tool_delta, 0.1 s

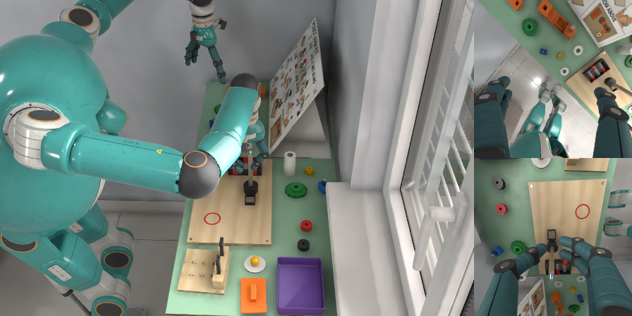R 1 943 1086, 0 100 0, -100 0 4, 18, tips 0 -18 146, 12 18 146, -12 17 146. L -112 852 1413, 0 100 0, 65 0 -76, 126, tips 0 75 145, 12 -74 147, -12 -74 147. Base. Camera 1114, -2 65 76, 100 3 0

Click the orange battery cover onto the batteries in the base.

R552496515500500499501t500500500i500500501m500500500 L500500501500500500500i500500500m500500500 B500500500
